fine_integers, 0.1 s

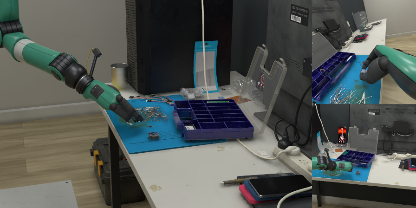R 410 -376 57, 74 5 -67, 6 -100 0, 5, tips 21 39 153, 24 75 155, 9 54 81. Camera 76 -1831 633, 25 91 -34, 96 -27 -1
40956,-37601,5738,-28437,-899,-12707,498,2133,3905,15329,2369,7491,15512,874,5395,8084

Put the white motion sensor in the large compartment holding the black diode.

43621,-39058,7737,-28361,-2364,-11635,0,2163,4848,15119,2470,6516,15235,872,5497,7875
